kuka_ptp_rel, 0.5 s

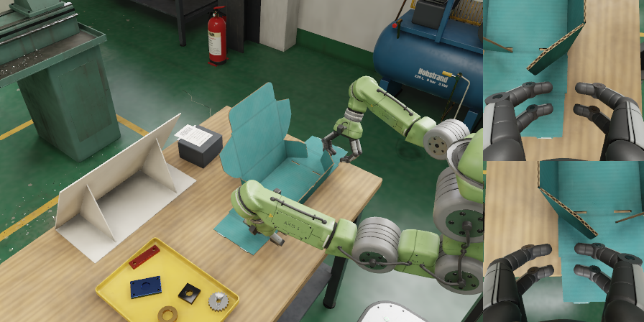R joints 13 -13 83 28 72 -130 38, 509 -192 29, -1 42 -91, 100 2 0, 30, tips 18 -23 131, 18 23 130, -18 23 130, -18 -23 131. L joints 16 -15 82 34 74 -133 39, 499 213 31, 1 -42 -91, -100 -2 -1, 30, tips 19 23 131, 18 -23 131, -18 -23 131, -18 23 131. Torso joints 672. Base. Camera 74 871 1018, 47 -57 -67, -77 -63 0

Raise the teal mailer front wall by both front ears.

R: PTP_REL {A1 -7.21, A2 -4.72, A3 1.24, A4 4.66, A5 -1.61, A6 3.18, A7 5.11}
R: GRIP(30.2)
L: PTP_REL {A1 -7.82, A2 -5.05, A3 3.44, A4 1.78, A5 -3.14, A6 5.27, A7 3.80}
L: GRIP(29.9)
SET_torso({t1 -1.2})
